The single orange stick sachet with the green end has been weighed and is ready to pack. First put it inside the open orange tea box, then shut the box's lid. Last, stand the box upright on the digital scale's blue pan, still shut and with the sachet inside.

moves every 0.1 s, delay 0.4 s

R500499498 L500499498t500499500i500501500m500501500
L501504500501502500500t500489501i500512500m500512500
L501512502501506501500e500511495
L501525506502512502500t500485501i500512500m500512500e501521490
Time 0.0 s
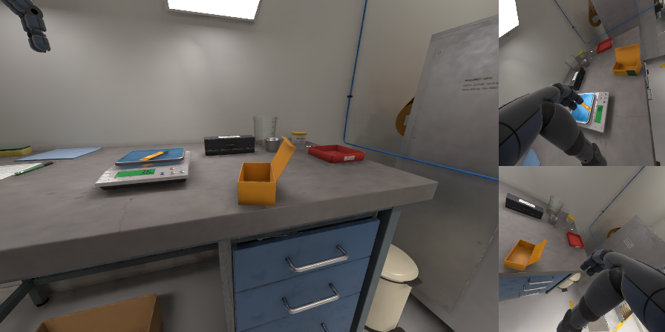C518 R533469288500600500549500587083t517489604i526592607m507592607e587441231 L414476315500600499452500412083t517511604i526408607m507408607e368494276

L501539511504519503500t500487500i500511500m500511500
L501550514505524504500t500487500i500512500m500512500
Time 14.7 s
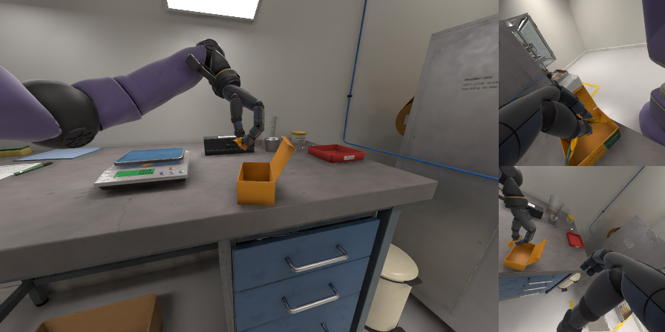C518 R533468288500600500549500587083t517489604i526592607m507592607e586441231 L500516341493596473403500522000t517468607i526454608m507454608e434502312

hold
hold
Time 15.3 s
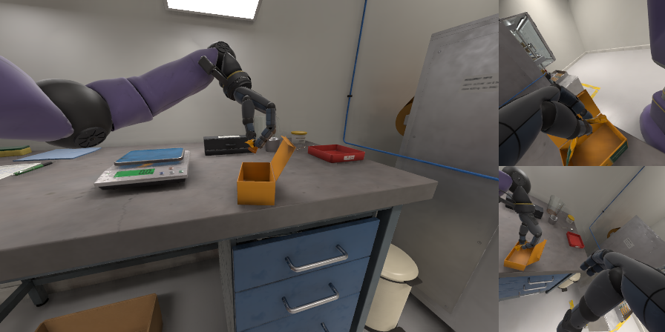C518 R533468288500600500549500587083t517489604i526592607m507592607e586441231 L504517340493596472403500522000t517468607i526454608m507454608e437502312

hold
hold
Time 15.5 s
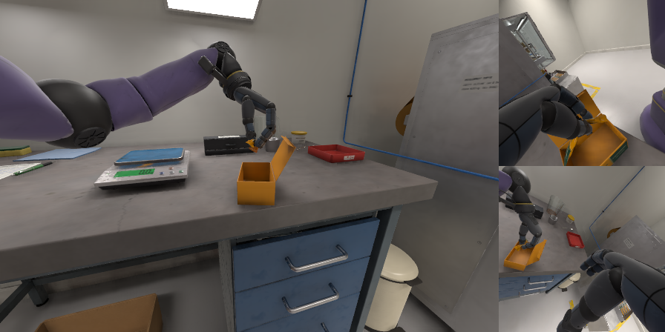C518 R533468288500600500549500587083t517489604i526592607m507592607e586441231 L504517340493596472403500522000t517468607i526454608m507454608e437502312

hold
hold
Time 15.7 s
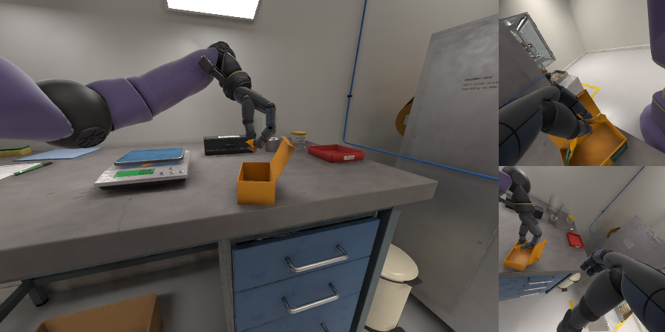C518 R533468288500600500549500587083t517489604i526592607m507592607e586441231 L504517340493596472403500522000t517468607i526454608m507454608e437502312

hold
hold
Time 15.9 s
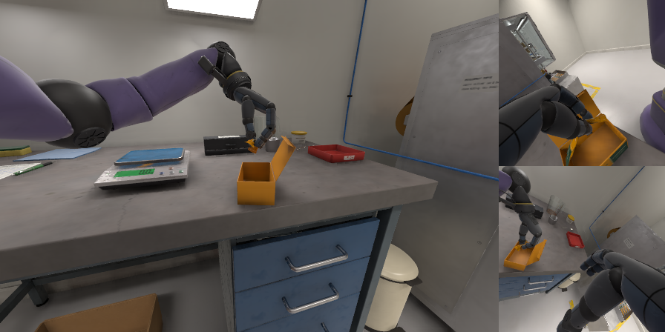C518 R533468288500600500549500587083t517489604i526592607m507592607e586441231 L504517340493596472403500522000t517468607i526454608m507454608e437502312

hold
L501504499
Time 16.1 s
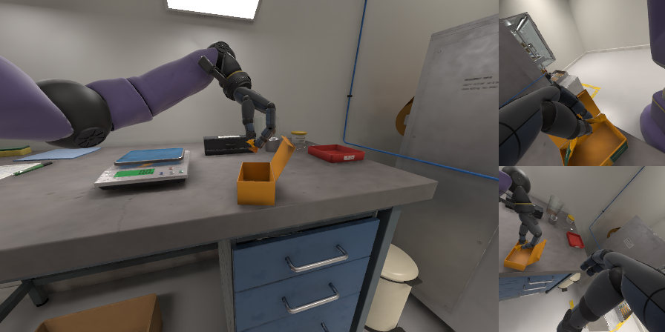C518 R533468288500600500549500587083t517489604i526592607m507592607e586441231 L504517340493596472403500522000t517468607i526454608m507454608e437502312

L501510499
L501518500499501500500
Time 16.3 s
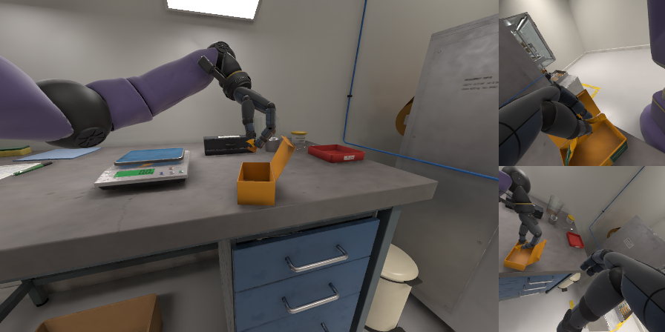C518 R533468288500600500549500587083t517489604i526592607m507592607e586441231 L504517340493596472403500522000t517468607i526454608m507454608e437502312

L502522500
L502523501
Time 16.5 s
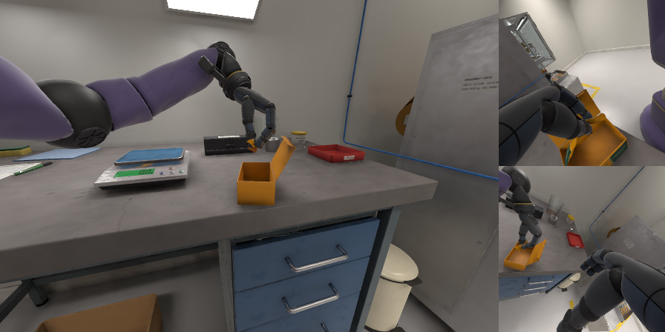C518 R533468288500600500549500587083t517489604i526592607m507592607e586441231 L504517340493596472403500522000t517468607i526454608m507454608e437502312

L501521503
L500518504
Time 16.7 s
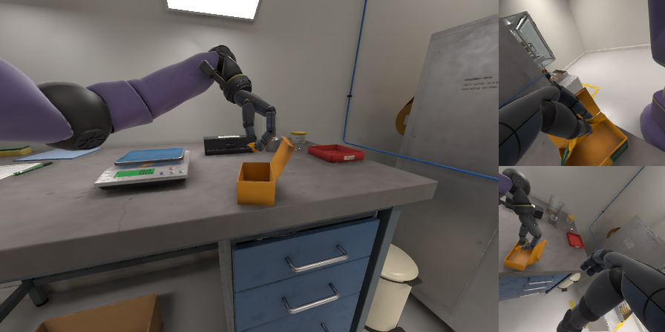C518 R533468288500600500549500587083t517489604i526592607m507592607e586441231 L504519340493596472402500522000t517468607i526454608m507454608e437503311

L499515503
L499510502
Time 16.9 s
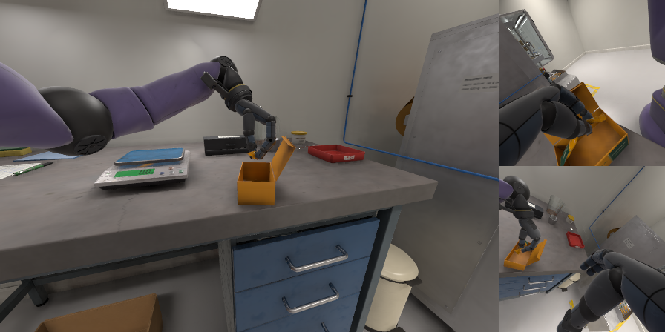C518 R533468288500600500549500587083t517489604i526592607m507592607e586441231 L504524341493595471403500523000t517468607i526454608m507454608e438505311

L499506501
Lt500495498i500503497m500501498
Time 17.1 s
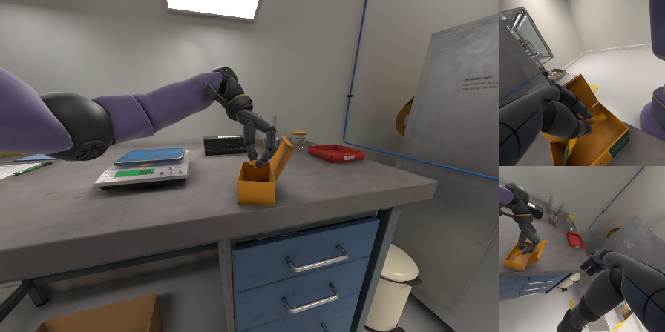C518 R533468288500600500549500587083t517489604i526592607m507592607e586441231 L505529342493595471403500523000t517468607i526454608m507454608e438506310

L500498498t500503498i500495498m500494498
Lt500509498i500490498m500489498
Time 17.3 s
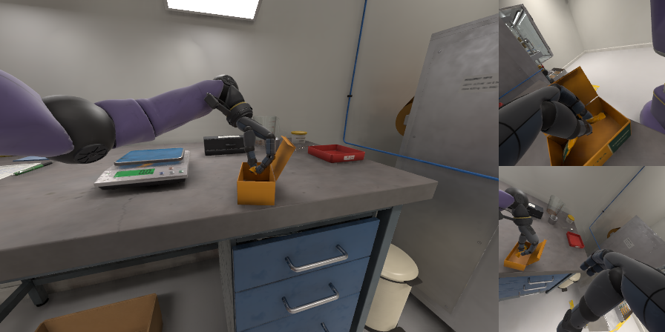C518 R533468288500600500549500587083t517489604i526592607m507592607e586441231 L504533343493595471403500523000t517468607i526454608m507454608e439507310

L500496498t500503499i500497499m500497499
L500492499t500513500i500488500m500488500
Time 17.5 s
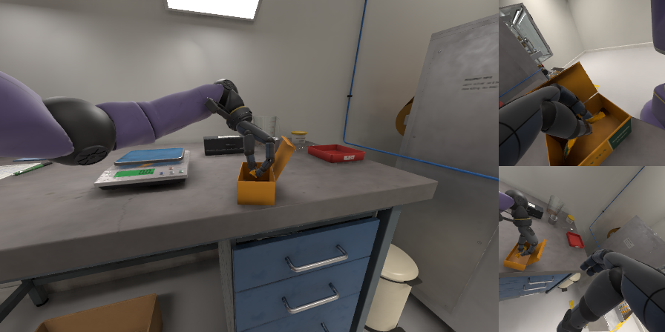C518 R533468288500600500549500587083t517489604i526592607m507592607e586441231 L504535343493595471403500523000t517468607i526454608m507454608e439508310

L501488498
L502485498
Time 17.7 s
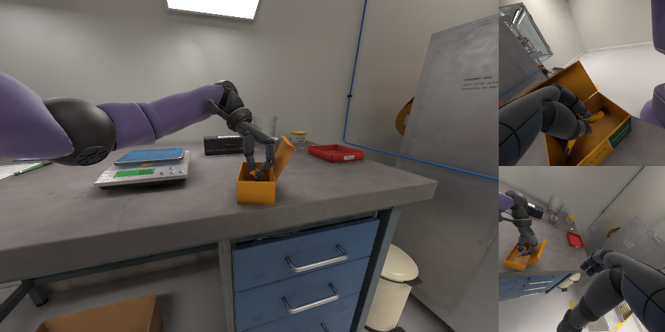C518 R533468288500600500549500587083t517489604i526592607m507592607e586441231 L504535343493595471403500523000t517467606i526453607m507453607e439508310

L502483498501499500500
L501478498503498499500
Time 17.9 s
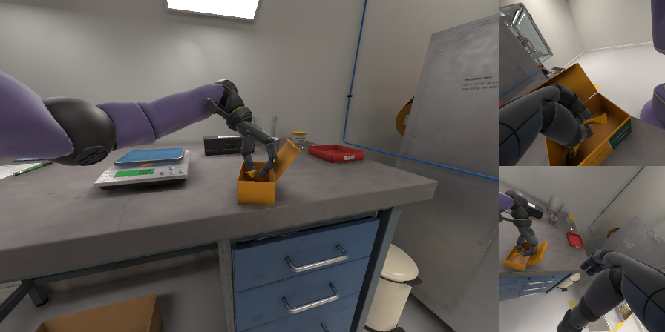C518 R533468288500600500549500587083t517489604i526592607m507592607e586441231 L504534343493595471403500523010t517472605i526447606m507447606e439508310

L499474497506496499500
L497474498510494499500
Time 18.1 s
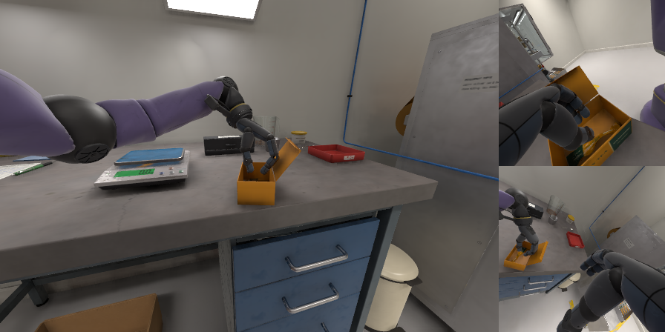C518 R533468288500600500549500587083t517489604i526592607m507592607e586441231 L504532343493595471403500523021t517478606i526441607m507441607e439507310

L496476498512492498500
L496478497512492498500e481497501
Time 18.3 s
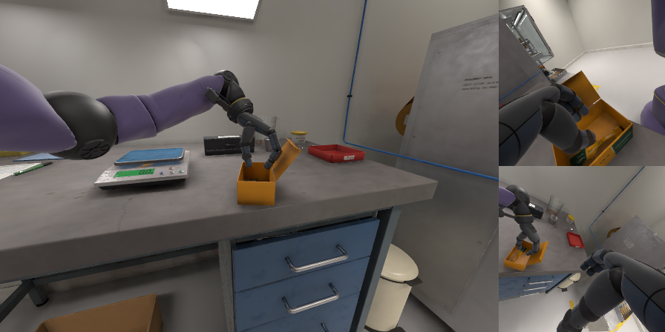C518 R533468288500600500549500587083t517489604i526592607m507592607e586441231 L505529343493596472403500523028t517481606i526438607m507438607e439505310

L496479497512492498500
L497483498510494499500
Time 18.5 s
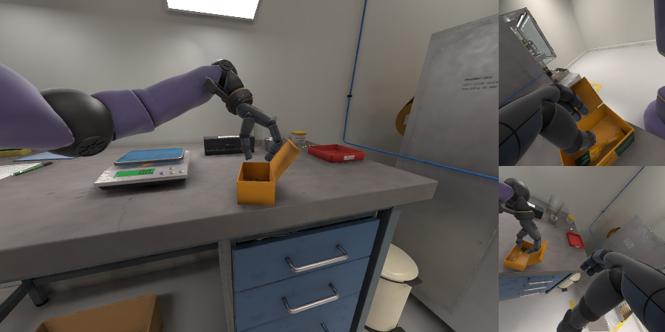C518 R533468288500600500549500587083t517489604i526592607m507592607e586441231 L505524343495597475402500520029t517482606i526438607m507438607e437505311

L498488498507496499500
L499493498
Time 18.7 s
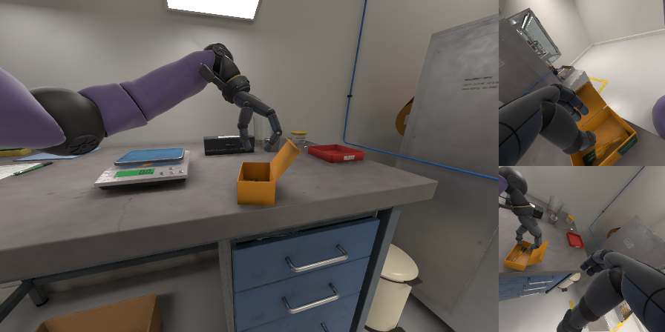C518 R533468288500600500549500587083t517489604i526592607m507592607e586441231 L504519343497599484401499514029t517482606i526438607m507438607e434505311

L499497499501499500500
hold
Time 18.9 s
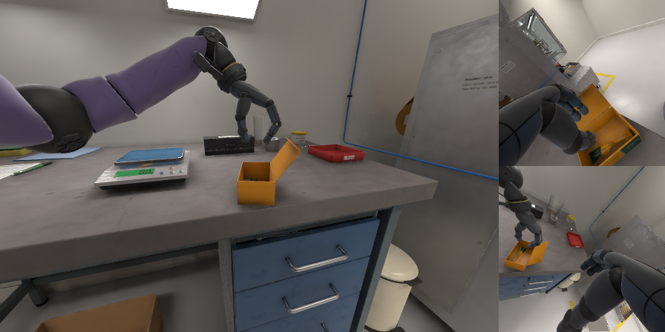C518 R533468288500600500549500587083t517489604i526592607m507592607e586441231 L503514343499600493400500508029t517482606i526438607m507438607e429503311

hold
L501498498t500501500i500499500m500499500
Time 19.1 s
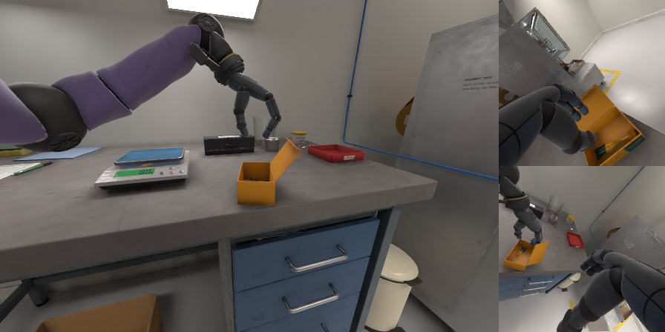C518 R533468288500600500549500587083t517489604i526592607m507592607e586441231 L503512343500600499400500505029t517482606i526438607m507438607e428503311

L506498498t500513500i500487500m500487500
L512498499t500524500i500476500m500476500
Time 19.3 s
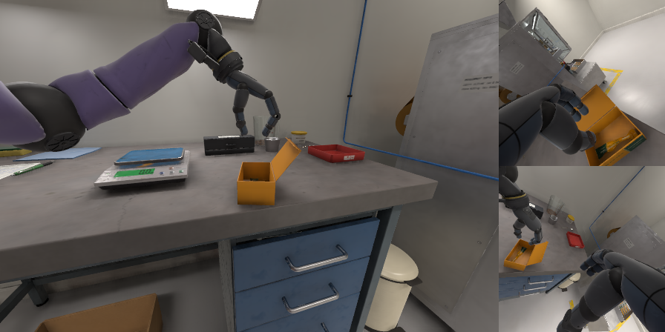C518 R533468288500600500549500587083t517489604i526592607m507592607e586441231 L503511343500600500400500504029t517482606i526438607m507438607e427503311

L519498499t500525499i500473500m500474500
L524498498t500519498m500481499
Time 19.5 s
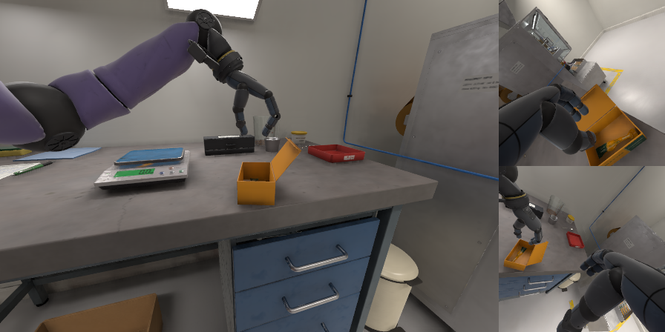C518 R533468288500600500549500587083t517489604i526592607m507592607e586441231 L503511343500600500400500504029t517482606i526438607m507438607e427503311

L524503498
L519509498
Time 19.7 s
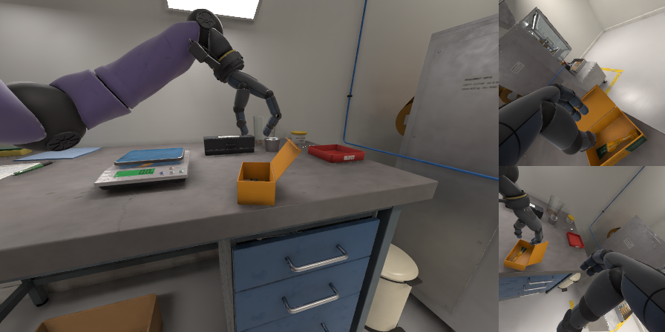C518 R533468288500600500549500587083t517489604i526592607m507592607e586441231 L504511343500600500400500504034t517484606i526435607m507435607e428503311

L510517498
L500522499
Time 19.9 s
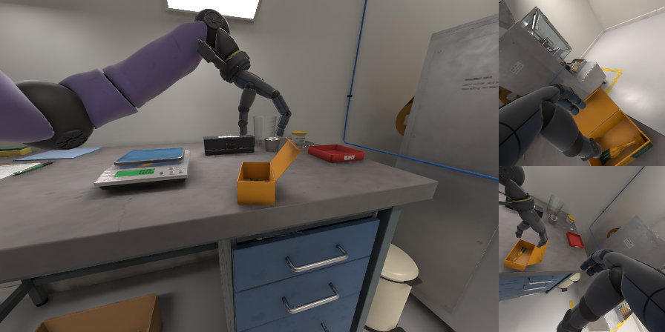C518 R533468288500600500549500587083t517489604i526592607m507592607e586441231 L508511343500600500400500504069t517501606i526417607m507417607e431502312

L486515500
L473504500
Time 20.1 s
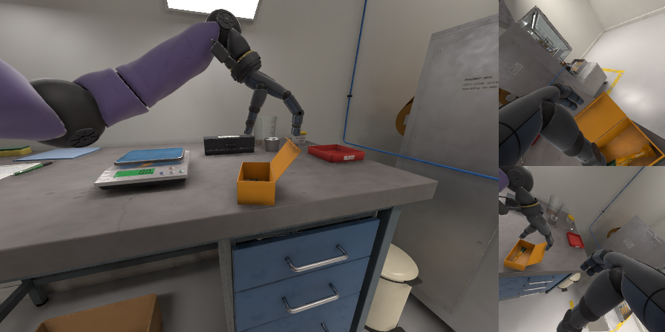C518 R533468288500600500549500587083t517489604i526592607m507592607e586441231 L513512343500600500400500504083t517510605i526409607m507409607e436502312

L465498499
L463498500500500502500
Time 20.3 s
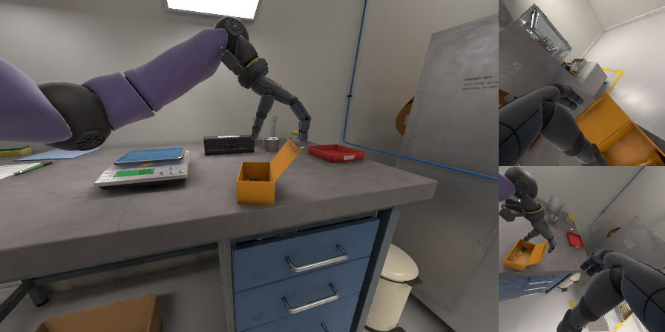C518 R533468288500600500549500587083t517489604i526592607m507592607e586440231 L515516343500600500400500504083t517511604i526408607m507408607e437503311

L465502500500500504500
L468506500500500505500
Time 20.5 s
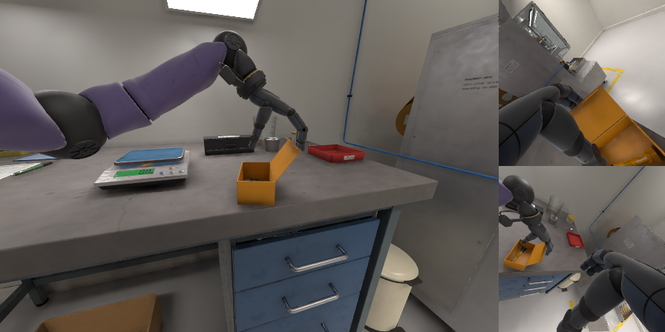C518 R533468288500600500549500587083t517489604i526592607m507592607e586441231 L513520343500600500400500504083t517511604i526408607m507408607e434506310

L472511500500500505500
L477515500500500505500
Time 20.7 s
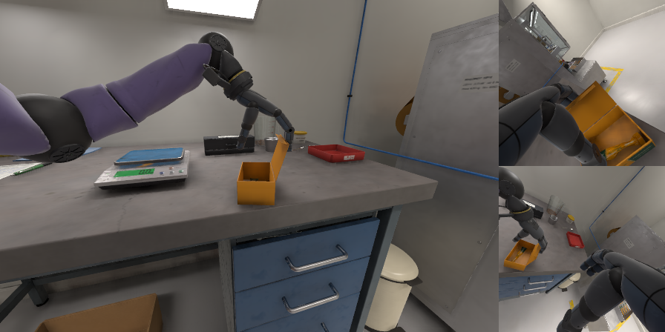C518 R533468288500600500549500587083t517489604i526592607m507592607e586440231 L506520343500600500400500504083t517511604i526408607m507408607e428507310

L486515499500500505500
L492514499500500504500
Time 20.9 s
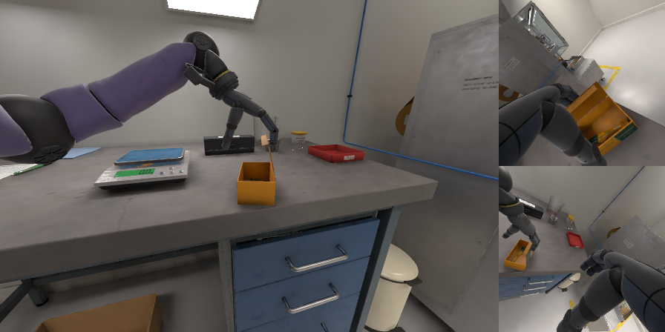C518 R533468288500600500549500587083t517489604i526592607m507592607e586441231 L498520344497600500400497504083t517511604i526408607m507408607e422507309

L497510499
L499505499501500501500
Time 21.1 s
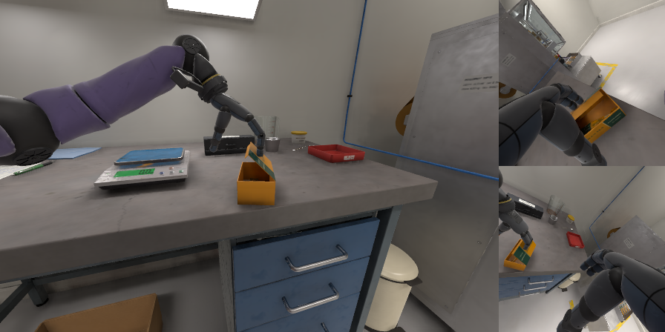C518 R533468288500600500549500587083t517489604i526592607m507592607e586441231 L491523344494600500400494504083t517511604i526408607m507408607e418507308

L500501498
L501499498
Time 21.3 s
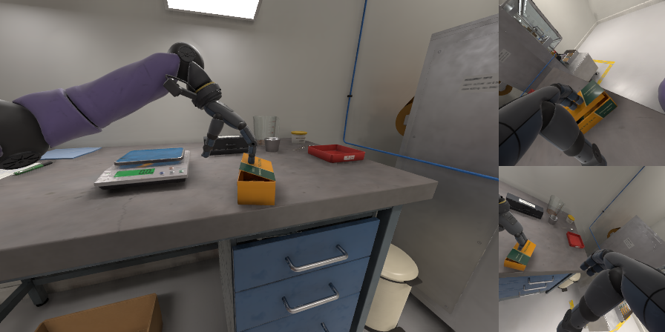C518 R533468288500600500549500587083t517489604i526592607m507592607e586441231 L488526344490600500401490504083t517511604i526408607m507408607e416508307

L502496498
L506493498
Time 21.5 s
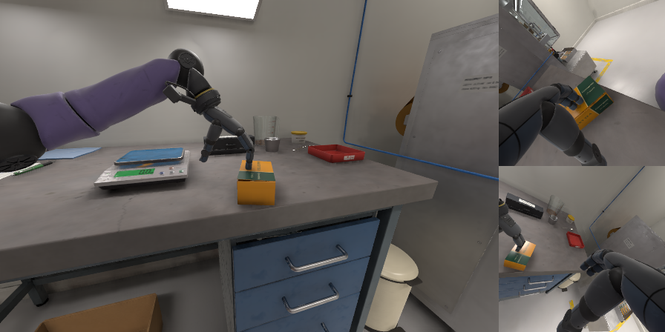C518 R533468288500600500549500587083t517489604i526592607m507592607e586441231 L487529344489599500401489504083t517511604i526408607m507408607e415509307

L514491498500500498500
L521493498500500495500
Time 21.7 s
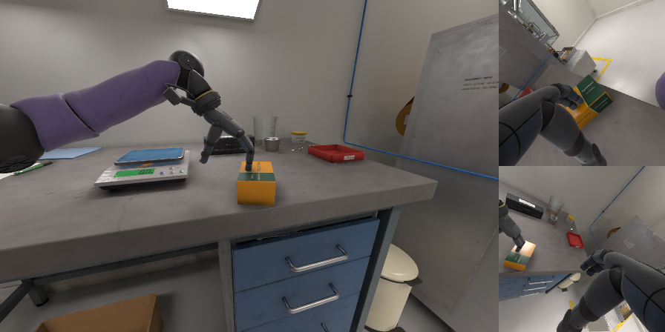C518 R533468288500600500549500587083t517489604i526592607m507592607e586441231 L487530344488599501401488504083t517511604i526408607m507408607e415509306

L528498498500500492500
L530503498500500492500
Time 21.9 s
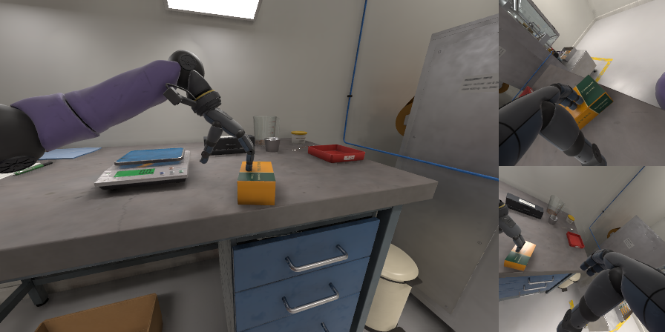C518 R533468288500600500549500587083t517489604i526592607m507592607e586441231 L487529344488599501401488504083t517511604i526408607m507408607e415509307

L524504497500500495500
L516502497500500497500
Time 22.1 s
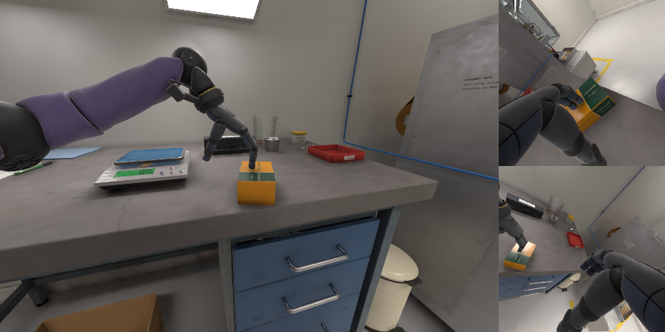C518 R533468288500600500549500587083t517489604i526592607m507592607e586441231 L490528344489599501401489504083t517511604i526408607m507408607e417509307

L507500499
hold
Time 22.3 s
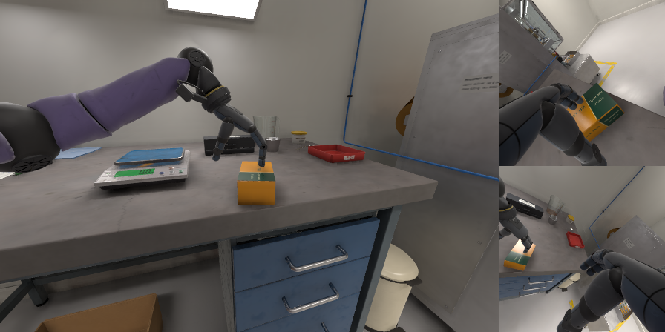C518 R533468288500600500549500587083t517489604i526592607m507592607e586441231 L496527344495600500400495504083t517511604i526408607m507408607e420510308

hold
L500498498
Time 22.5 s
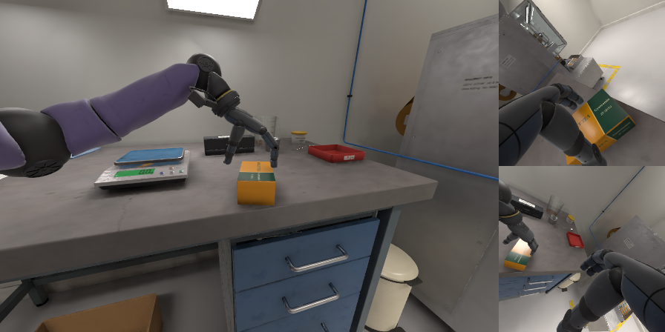C518 R533468288500600500549500587083t517489604i526592607m507592607e586441231 L501529344499600500400499504083t517511604i526408607m507408607e424511307

L500499498
L500503498
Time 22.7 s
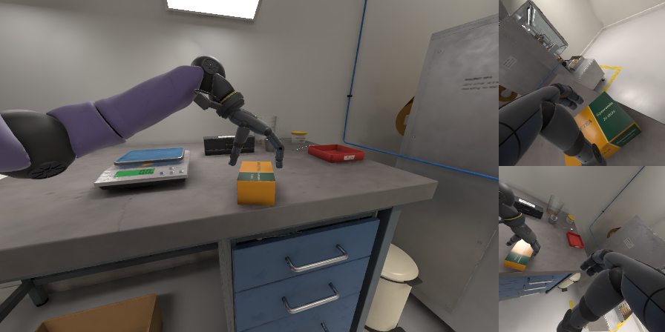C518 R533468288500600500549500587083t517489604i526592607m507592607e586441231 L503529344500600500400500504083t517511604i526408607m507408607e425512307

L500508499
L500513499
L500515499
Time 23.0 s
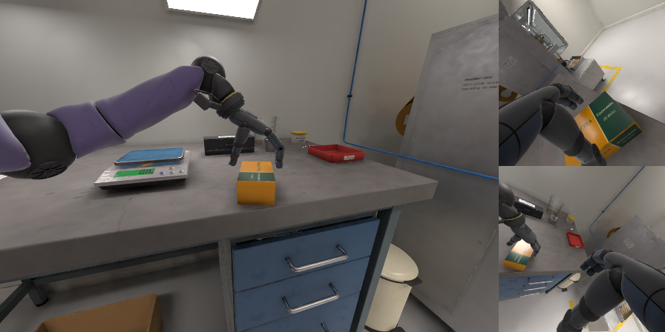C518 R533468288500600500549500587083t517489604i526592607m507592607e586441231 L503529344500600500400500504083t517511604i526408607m507408607e425512307

L500512498
L500508498t500496501i500505500m500505500
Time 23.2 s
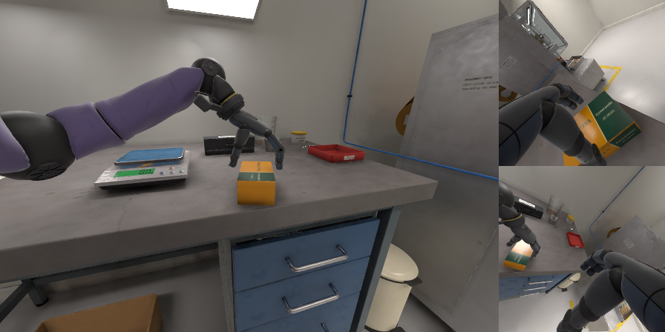C518 R533468288500600500549500587083t517489604i526592607m507592607e586441231 L503530344500600500400500504083t517511604i526408607m507408607e425512307

hold
Lt500493501i500505500m500505500
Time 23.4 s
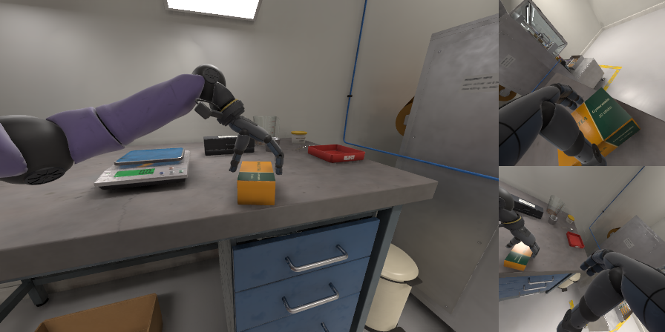C518 R533468288500600500549500587083t517489604i526592607m507592607e586441231 L503534344500600500400500504083t517511604i526408607m507408607e425513306

Lt500493501i500505500m500505500
Lt500494500i500505500m500505500
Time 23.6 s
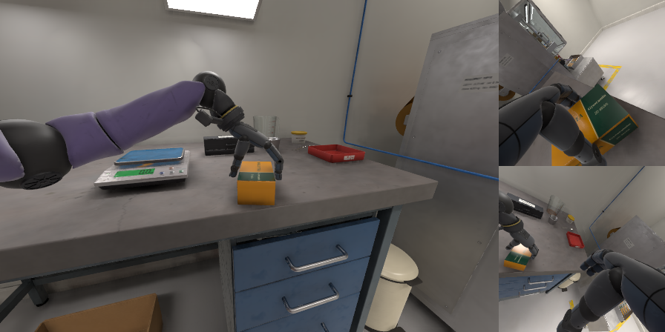C518 R533468288500600500549500587083t517489604i526592607m507592607e586441231 L503537343500600500400500504083t517511604i526408607m507408607e424514306

Lt500499500i500501500m500501500
Lt500496501i500502500m500501500
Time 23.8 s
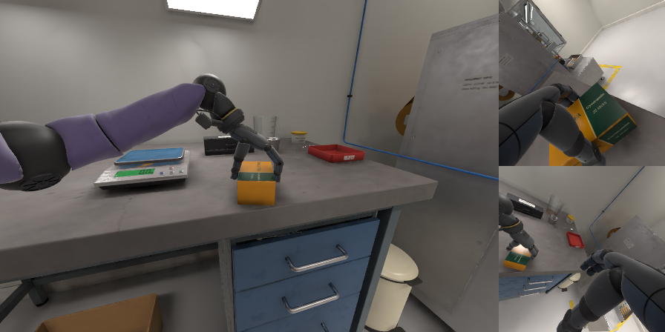C518 R533468288500600500549500587083t517489604i526592607m507592607e586441231 L503537343500600500400500504080t517507605i526412607m507412607e424515305

Lt500492502i500505501m500502501
L500498499t500489502i500507501m500503501
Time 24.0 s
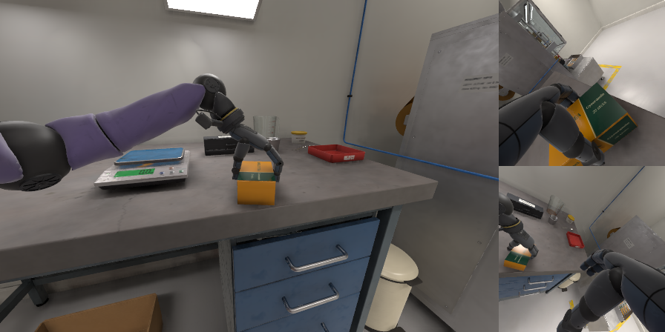C518 R533468288500600500549500587083t517489604i526592607m507592607e586441231 L503537343500600500400500504075t517504606i526414606m507414606e424515305

L500495499m500504501
L499490499500499500500i500509501m500505501
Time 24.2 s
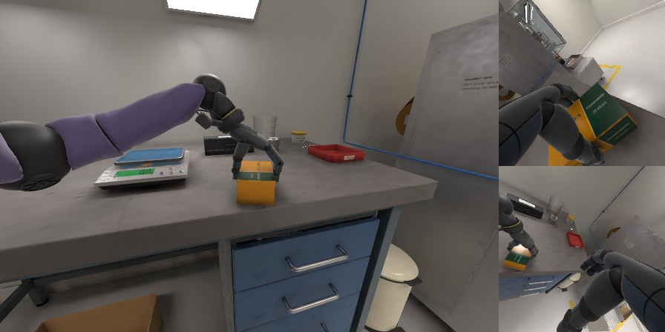C518 R533468288500600500549500587083t517489604i526592607m507592607e586441231 L503537343500600500400500504074t517504605i526414606m507414606e424515305

L495481501500497500500
L490474503500495500500m500505500
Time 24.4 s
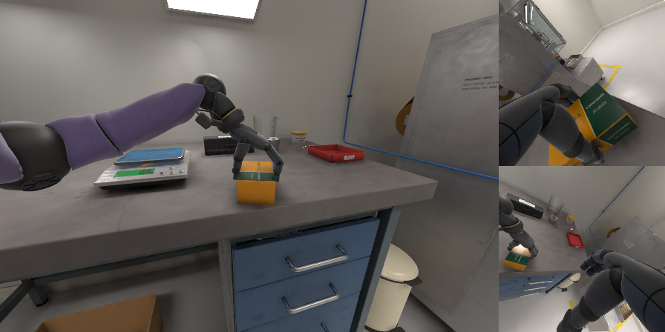C518 R533468288500600500549500587083t517489604i526592607m507592607e586441231 L503537343500600500400500504073t517502606i526414607m507414607e424515305

L484469506500491500500
L478468509500487500500
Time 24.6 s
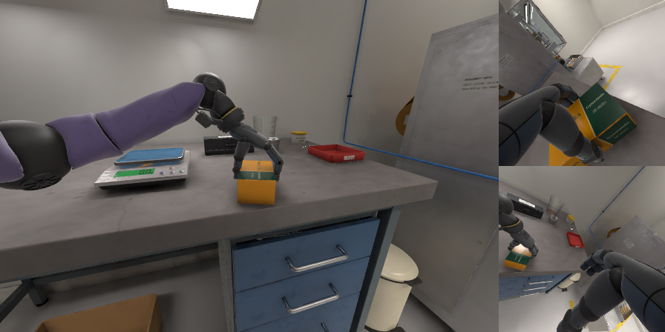C518 R533468288500600500549500587083t517489604i526592607m507592607e586441231 L503536344500600500400500504072t517501606i526414607m507414607e424515306

L473472511500483500500
L471478512500481501500
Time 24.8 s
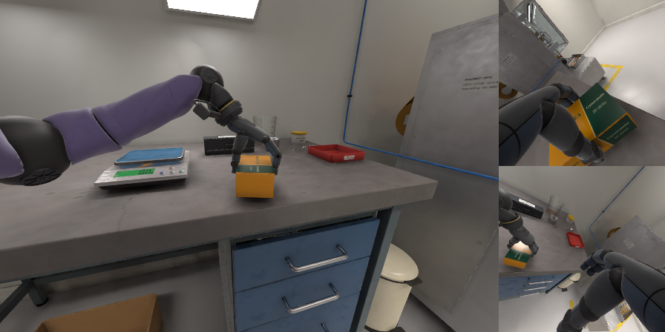C518 R533468288500600500549500587083t517489604i526592607m507592607e586441231 L502532344500600500400500501072t517502606i526414607m507414607e424513306

L469485513500478500500
L468491514500477500500
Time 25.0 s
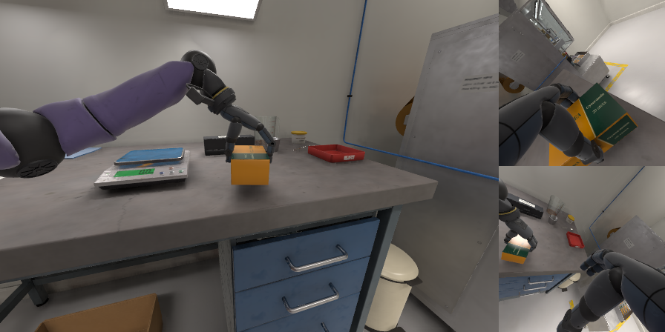C518 R533468288500600500549500587083t517489604i526592607m507592607e586441231 L498525346500600500400500493072t517502606i526414607m507414607e421511307

L468495513500477500500
L469496513500476500500e477493493
